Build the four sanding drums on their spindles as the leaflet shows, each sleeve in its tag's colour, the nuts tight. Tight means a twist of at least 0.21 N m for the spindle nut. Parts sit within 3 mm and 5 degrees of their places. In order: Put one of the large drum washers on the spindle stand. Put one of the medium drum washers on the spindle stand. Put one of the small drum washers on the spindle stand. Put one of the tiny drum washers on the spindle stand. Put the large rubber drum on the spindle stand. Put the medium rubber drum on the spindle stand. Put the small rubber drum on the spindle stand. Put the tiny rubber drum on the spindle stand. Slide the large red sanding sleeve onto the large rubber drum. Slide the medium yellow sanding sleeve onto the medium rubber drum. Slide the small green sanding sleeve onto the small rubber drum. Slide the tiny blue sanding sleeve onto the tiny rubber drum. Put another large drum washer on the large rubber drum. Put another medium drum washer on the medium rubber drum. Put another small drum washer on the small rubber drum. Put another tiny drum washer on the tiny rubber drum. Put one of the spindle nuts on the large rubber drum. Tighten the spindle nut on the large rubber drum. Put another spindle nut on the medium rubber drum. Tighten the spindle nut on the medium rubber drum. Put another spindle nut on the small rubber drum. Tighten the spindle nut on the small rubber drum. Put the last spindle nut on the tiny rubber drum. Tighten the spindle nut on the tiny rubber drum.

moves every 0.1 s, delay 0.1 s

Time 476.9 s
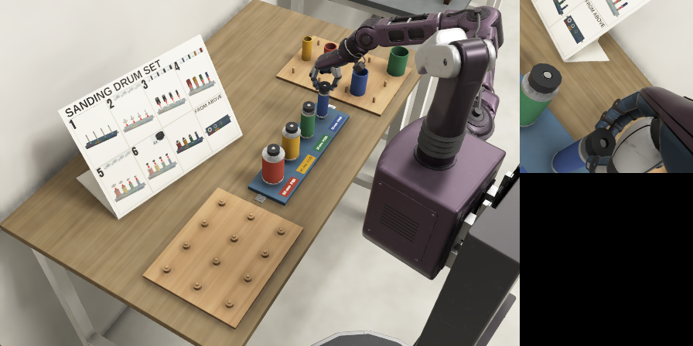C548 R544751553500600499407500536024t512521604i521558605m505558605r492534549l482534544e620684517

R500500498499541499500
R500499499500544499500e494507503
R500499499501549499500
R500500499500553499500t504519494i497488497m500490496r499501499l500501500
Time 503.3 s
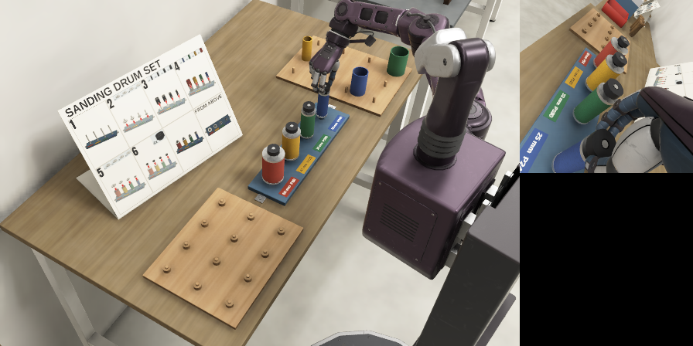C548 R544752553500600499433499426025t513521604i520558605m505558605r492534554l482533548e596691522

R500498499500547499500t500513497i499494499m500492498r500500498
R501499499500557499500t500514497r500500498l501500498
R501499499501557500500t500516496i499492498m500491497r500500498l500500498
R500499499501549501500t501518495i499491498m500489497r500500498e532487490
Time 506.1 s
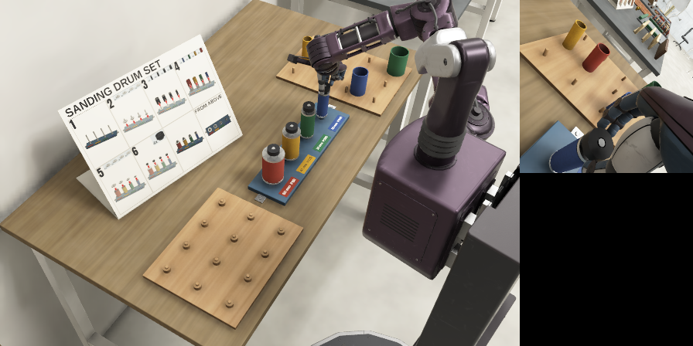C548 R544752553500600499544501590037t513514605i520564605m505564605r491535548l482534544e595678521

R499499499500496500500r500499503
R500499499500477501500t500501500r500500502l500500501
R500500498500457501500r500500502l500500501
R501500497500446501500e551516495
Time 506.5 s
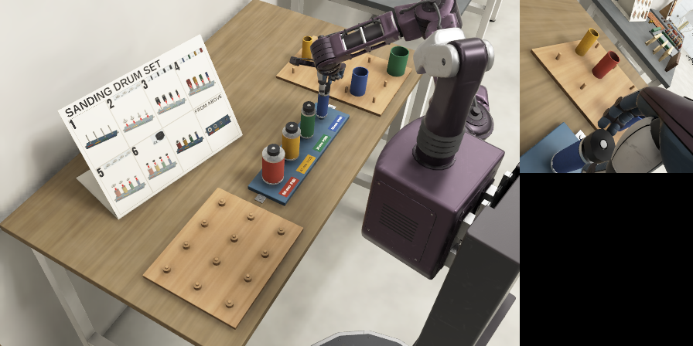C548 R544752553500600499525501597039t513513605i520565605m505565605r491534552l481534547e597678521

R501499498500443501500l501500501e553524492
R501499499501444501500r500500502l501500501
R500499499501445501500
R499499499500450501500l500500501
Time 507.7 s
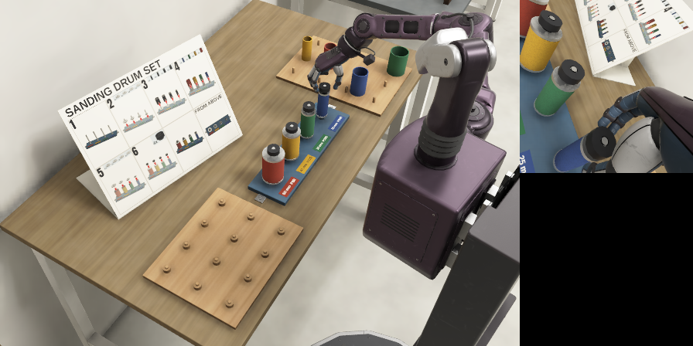C548 R544752553501600499401501485039t513514605i520565605m505565605r491534555l482533550e617688518

R498500498500445501500
R498499498500461501500
hold
hold
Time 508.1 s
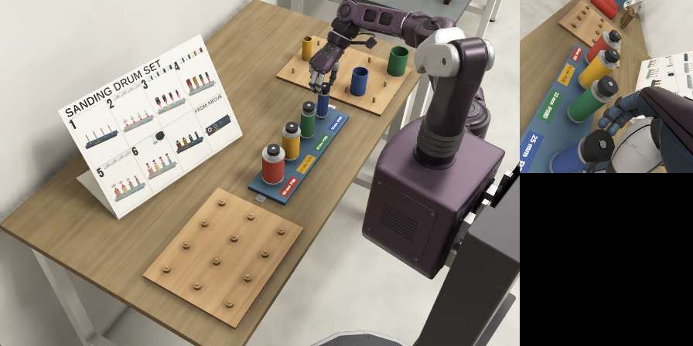C548 R543752553499600499429498430039t513514605i520565605m505565605r491534555l482533550e599693521

R502499498
hold
hold
hold
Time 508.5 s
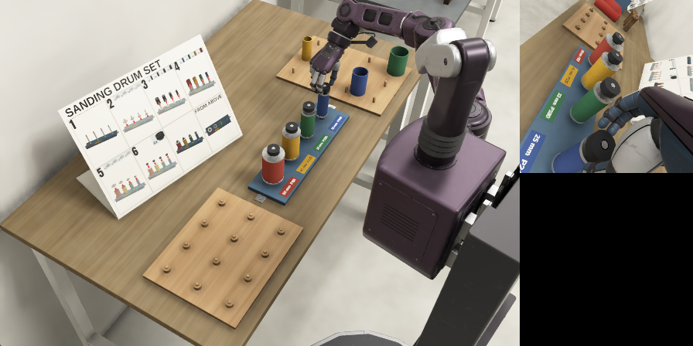C548 R544751553499600499429499429039t513514605i520565605m505565605r491534555l482533550e599693521

hold
R500500499
hold
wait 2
Rt500511500i500490500m500489500
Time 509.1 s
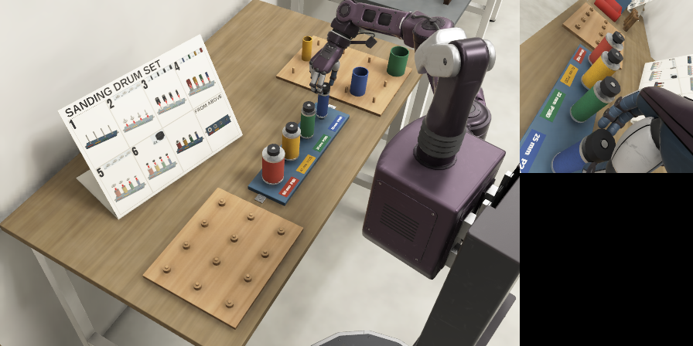C548 R544752553499600499429499429039t513514605i520565605m505565605r491534555l482533550e598693521

Rt500512500i500489500m500488500
Rt500506500i500494501m500494500
Rt501509498i499498499m500497498
R500500499t502522492i498492497m499491495r500500498l500500498
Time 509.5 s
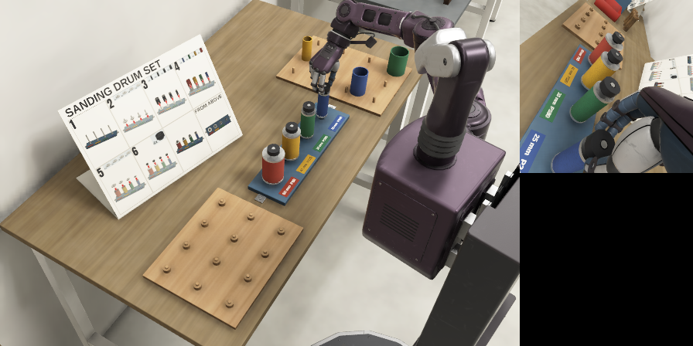C548 R544752553499600499429499429027t512519605i521558606m505558606r491534555l482533550e598693521

Rt504533486i498486495m499485493
R499499498500509500500i498485495r500500498l501500498
R499499498500530499500t504532486i498483494m500483493r500500498l501501498
R500499498500548499500r500500498e548489494
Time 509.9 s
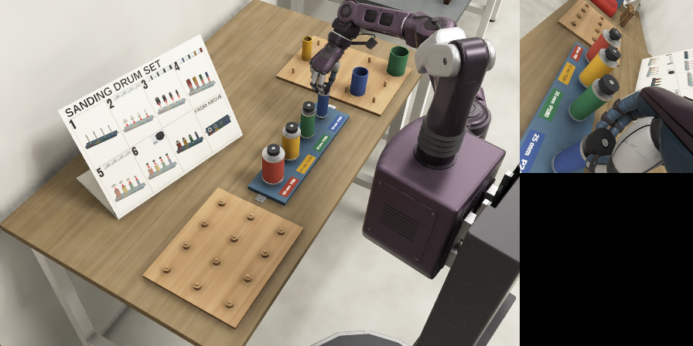C548 R544752553500600499423499436024t513522604i520558605m505558605r492534553l482533548e599693521

R501499498500555500500t503532486i497483495r500500498l500500498
R501499498500553500500
R500499499500547500500r500500498l500500498
R500500499500542500500
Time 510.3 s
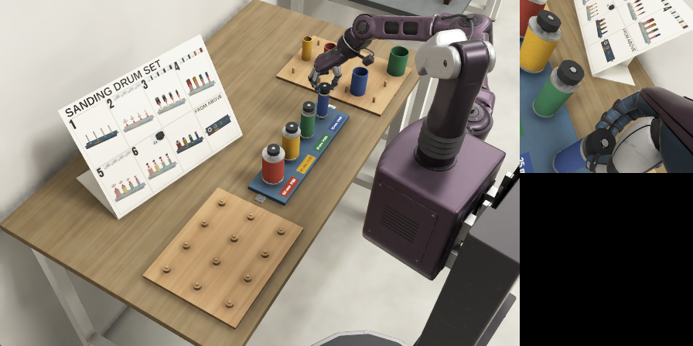C548 R544752553501600499400501503024t513522604i520558605m505558605r492534551l482533546e617689518

R500500498500539500500
R500500498500538500500r500501498l500501499
R500500499500539500500
R500500499500543499500
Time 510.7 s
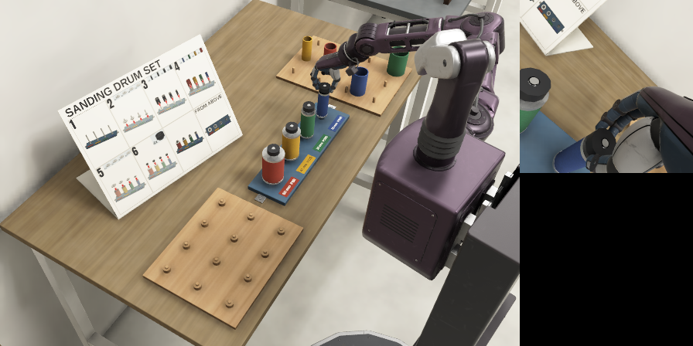C548 R544752552500600499416500555024t512522604i520558605m505558605r492534549l482534544e622687516

R500500499500550499500
R500499500500556499500r500501499l500501499
R500499500500557500500
R500500499500556499500e457496510
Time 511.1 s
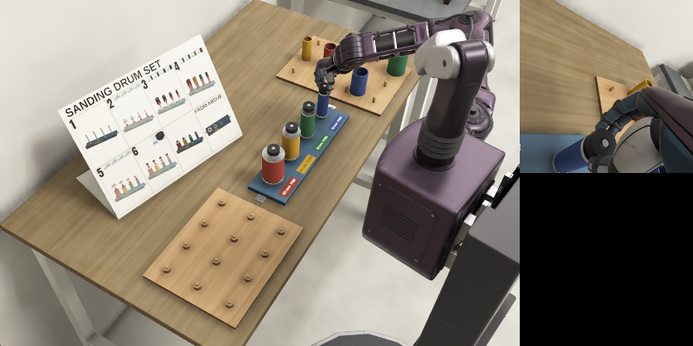C548 R544752552500600499471501596024t509522604i520558605m506559605r492535548l482535543e617687518

R501501499499555499500t509532486r500501499
R502500499500543499500e454471503
R503499499500524499500t515532486m498481492
hold
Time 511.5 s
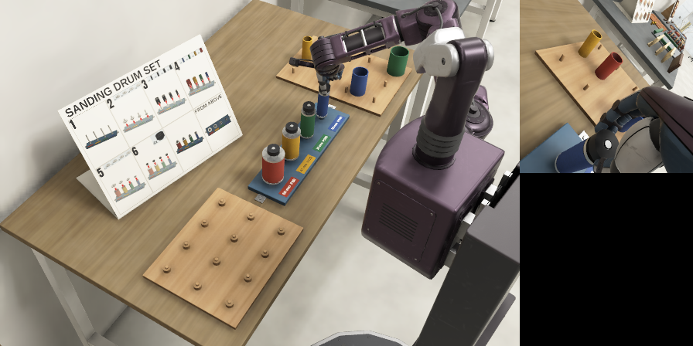C548 R543752553499600499535501594023t505522603i520555605m507560605r492536547l482535543e599682521

Rt516532486i497487495
hold
Rt512526491i498490497m498485495
Rt503509498i499496499m499495499
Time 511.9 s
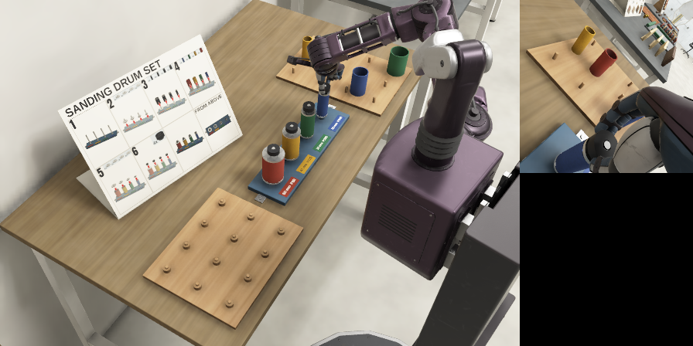C548 R543752553499600499538501593023t508522604i520555605m507559605r492536547l482535543e596679521

Rt498499500i500501500m500501500
Rt498497500i500503500m500503500
Rt498496500i500504500m500505500
R501499498500500500500t501492500i499508500m500507500r500498502l501498502
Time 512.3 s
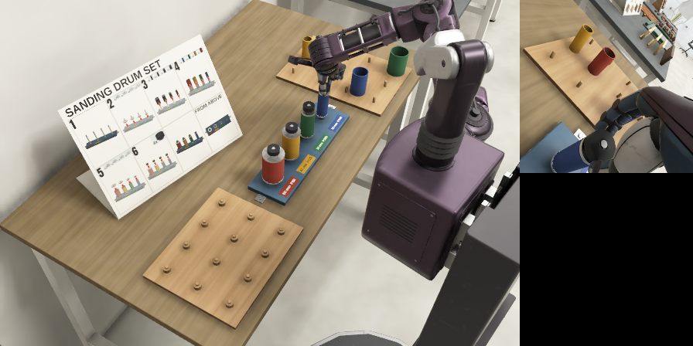C548 R544752553500600499539501592029t507518604i521558605m507561605r492536547l482535543e596679521

R499499498t504494500i499508500m499503500r500499502l501498503
Rt505497500i499504500r500498506l500498505
R499500499500496500500m499499500r500500504
R500500499500480500500t502501500r500499503
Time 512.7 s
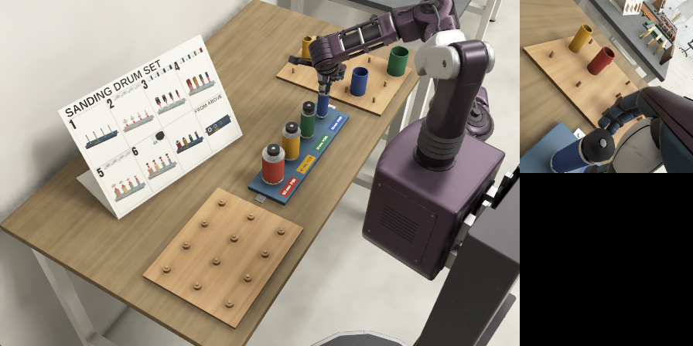C548 R544752553500600499538501592041t511513604i520565605m506566606r492534551l482533547e596679521

R500499499500461501500m499499500r500500502l500500501
R500499498500450501500t501501500l501500501e547513495
R501499498500448501500r500500502l501500501
R501499499501448501500l500500501e542516491
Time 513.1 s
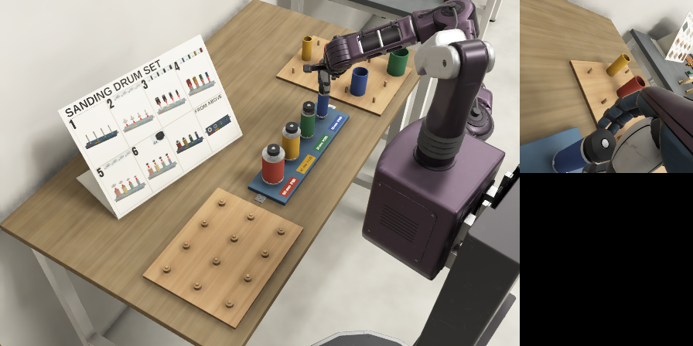C548 R544752553500600498486502599039t512513604i520565605m505565606r492534554l482533549e607682520

R500499499501449502500l500500501
R500499499500453501500r500500501l500500501
R500499499500456501500
R499499499500459501500
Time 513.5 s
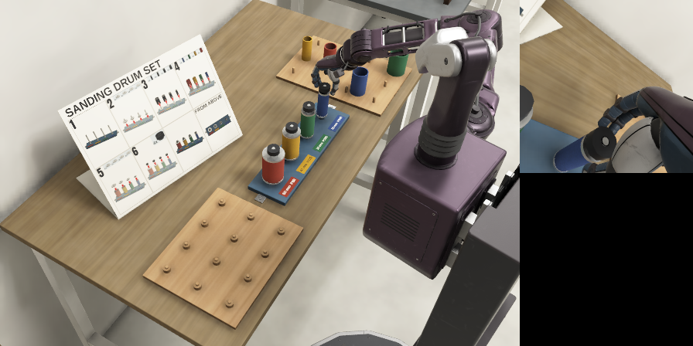C548 R544752552501600499427502568039t512514604i520565605m505565606r492534555l482533550e621686517

R499499500500462501500
R499498500500463501500
R499499499501472502500
R499499499500485502500
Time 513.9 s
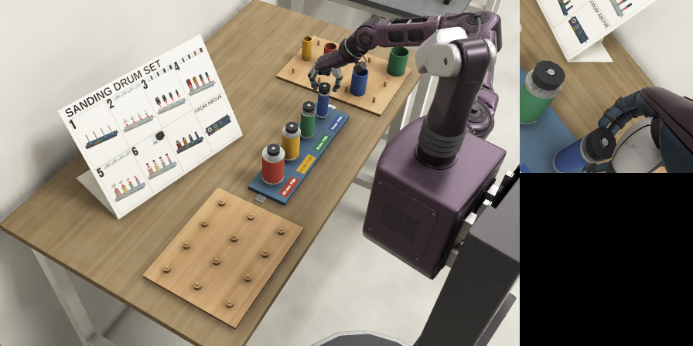C548 R544752553501600499404501528039t512514604i520565605m505565606r492534555l482533550e621687517

hold
hold
hold
Rt500508500i500492500m500491500
Rt500512500i500488500m500488500
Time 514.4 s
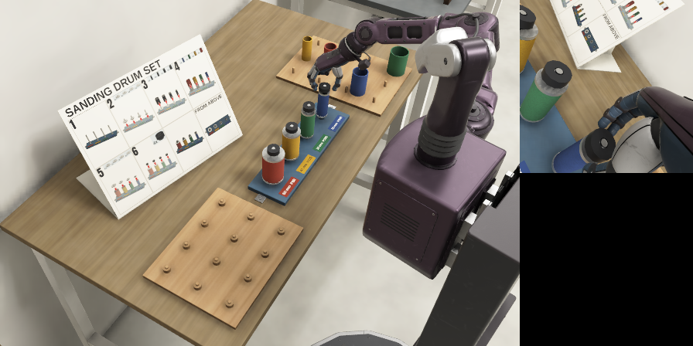C548 R544752553499600499401499515038t512514604i520565605m505564606r492534555l482533550e620688517

Rt500507500i500493500m500494499
Rt501508498i499498499m500496498r500500499l500500499
Rt502521493i498493497m500491495r500500497l500500498
Rt504532486i498486495m499485493l501500498
R500499498501502500500t503530488l501501498
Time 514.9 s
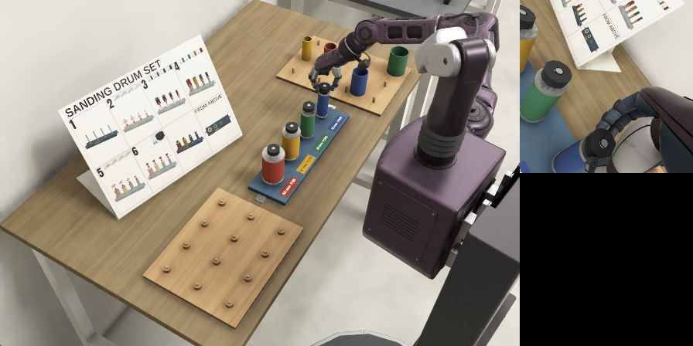C548 R544752553499600499401500515026t512521604i520559605m505559605r492534554l482533549e620688517

R499499498501507500500t503531487i498483495m500483493r500500498l501501498
R499498498500511500500r500500498
R499498499500514500500r500500498l500500498
R499499499500514500500
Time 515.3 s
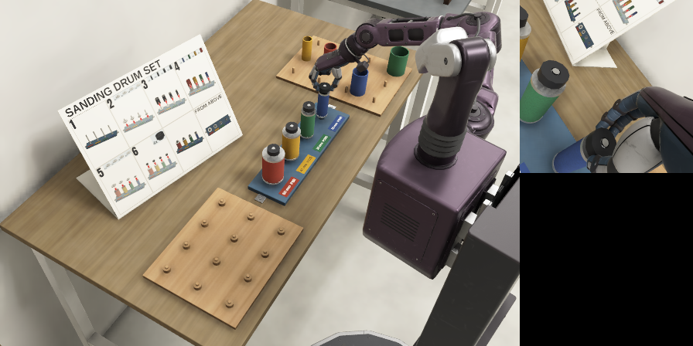C548 R544752553499600499403499523024t511522604i520558605m505558605r492534552l483534547e621687517

R500499499500515500500t506531487r500500498l500500498
R500499500500515500500e505505499
R500499500500515500500t509531487i498485495m498482493r499500498l500500498
R500499500500513500500
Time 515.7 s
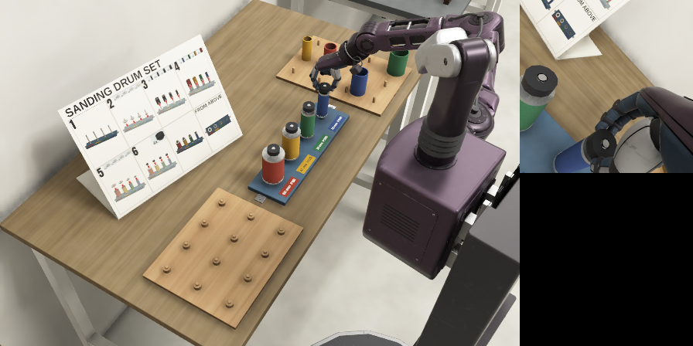C548 R544752552499600499409500542023t507522604i520557605m506559605r492534549l482534545e622687516

Rt513531487r500501498l500501499
hold
hold
R500499500500501499500t510521493i497491497m500488496
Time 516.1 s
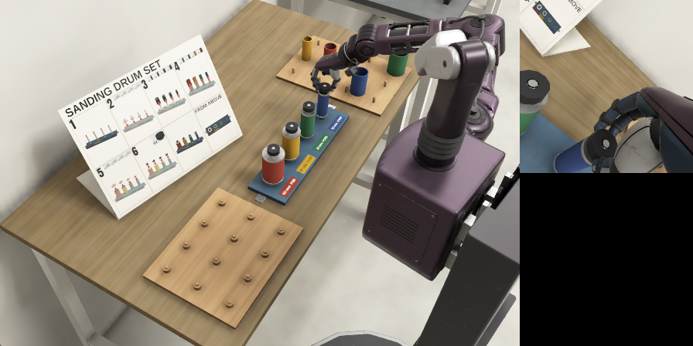C548 R544752552499600499414500551022t506522603i522556605m505558605r492535547l482534543e623688516

Rt502505499i499498499m500497499
Rt500498500i500501500m500501500r500499500
Rt500497500i500504500m500503500
Rt501493500i500507500m500506500r500499501l500499501
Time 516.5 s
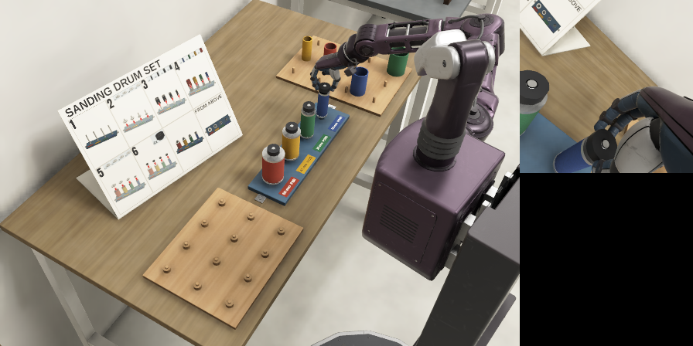C548 R544752552499600499415500552026t505520604i522557605m505560606r492534547l482534543e623688516

Rt505489500i500511500m500510499r500500502l500499503
R500499499t505492501i498508501m500506500r499500504
Rt505496501i498504501m500502500l500499505
Rr500500502
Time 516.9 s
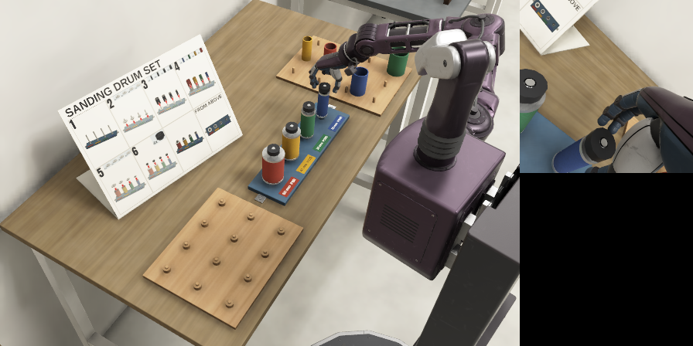C548 R544752553500600499415500552045t510511604i521568605m505568605r492534550l482533546e623688516

Rt502501500r500501503
Rr500501503
Rl501500501
Rr500500502
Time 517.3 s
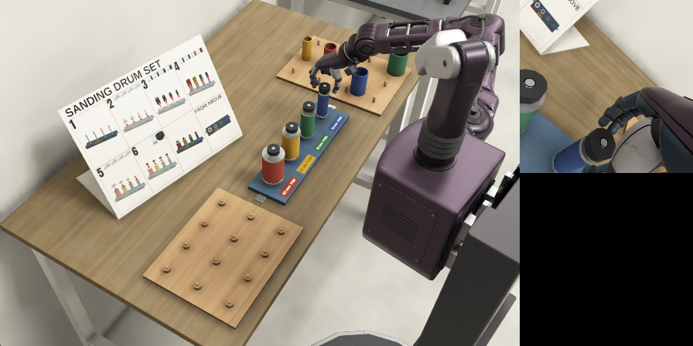C548 R544752553500600499415500552043t512512604i520568606m505567605r492535554l482533549e623688516

hold
Rr500499501
Rt501497500i500502500m500502500
R500491499t501491500i500508500m500509500
R500478499
R502462497t500494500m500506500
R504452495
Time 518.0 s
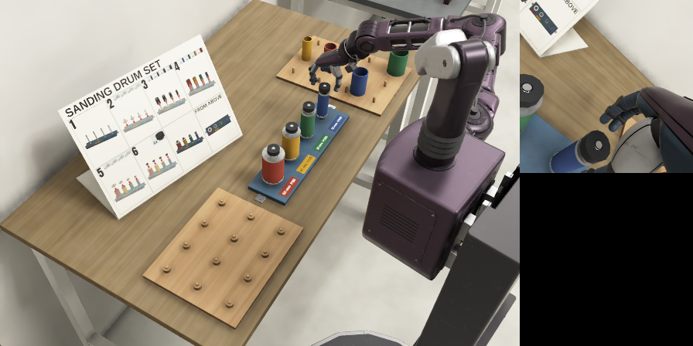C548 R544748553500600499415500552056t513505604i520574606m505574605r492534555l482533550e624687516

R512450490
R521454484
R532467477
R540481472
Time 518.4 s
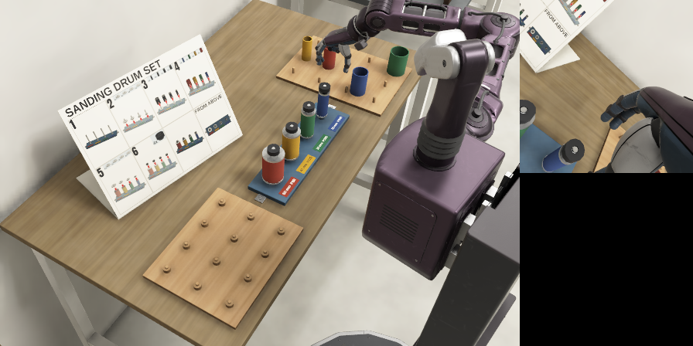C548 R549729549499600499415500552060t513503604i520575606m505575605r492534555l482533550e631685512

R543492469
R542498469
R535500473
R526500480
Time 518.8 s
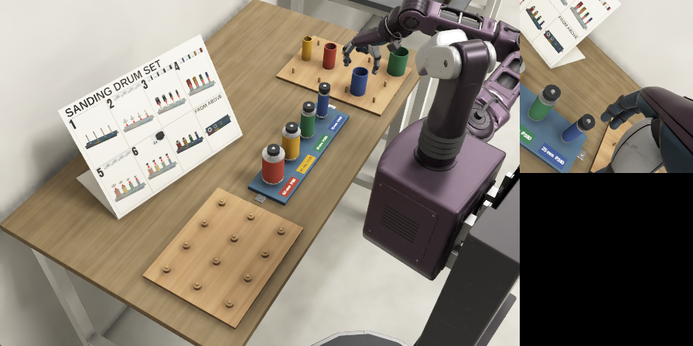C548 R563724539499600499415500552060t513503604i520575606m505575605r492534555l482533550e646692501

R514500488
R505501495
hold
hold
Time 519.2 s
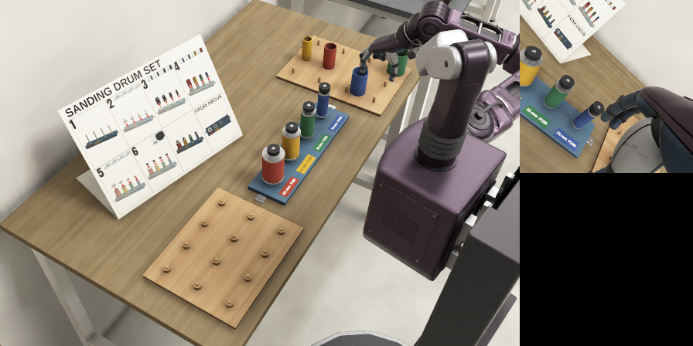C548 R573724532499600499415500552060t513503604i520575606m505575605r492534555l482533550e652695494

hold
hold
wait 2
R498500500
hold
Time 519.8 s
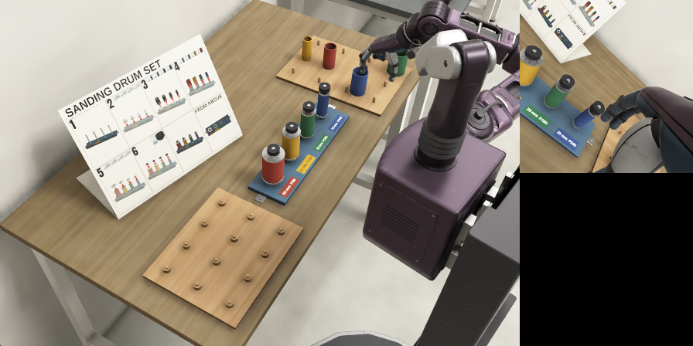C548 R573724533500600499415500552060t513503604i520575606m505575605r492534555l482533550e652695495

hold
hold
hold
hold
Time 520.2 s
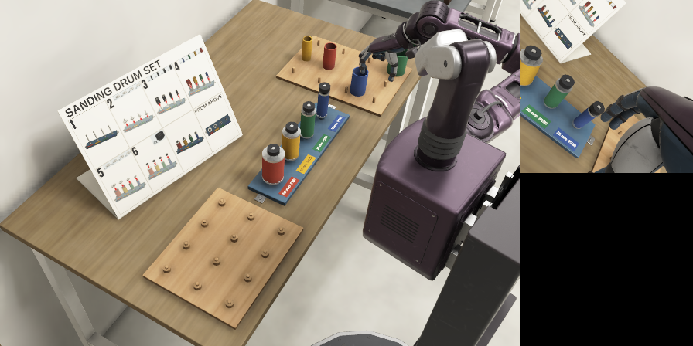C548 R573724533500600499415500552060t513503604i520575606m505575605r492534555l482533550e652695495

hold
hold
hold
hold
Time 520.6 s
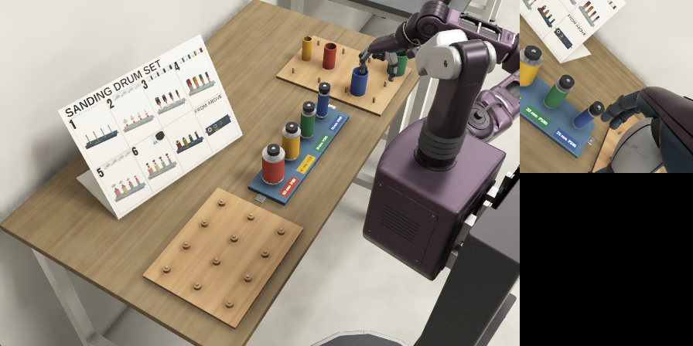C548 R573724533500600499415500552060t513503604i520575606m505575605r492534555l482533550e652695495

done
